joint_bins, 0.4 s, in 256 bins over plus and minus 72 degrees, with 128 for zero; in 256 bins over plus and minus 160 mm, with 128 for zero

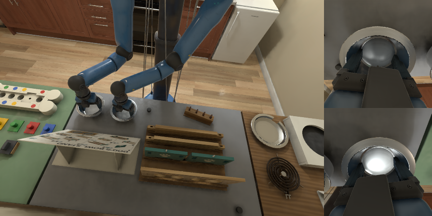R joints 29 0 100 0 -100 -40, 395 -392 45, 0 0 -100, 18 -98 0, 86. L joints -53 27 62 0 -89 39, 391 -199 40, 0 -1 -100, -24 -97 1, 85. Torso joints 796. Base. Camera 811 9 833, -52 1 -86, -10 99 8

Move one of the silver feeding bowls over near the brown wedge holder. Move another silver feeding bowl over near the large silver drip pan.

106 120 147 128 116 150 255 141 109 168 133 110 116 255 128 128 128 128
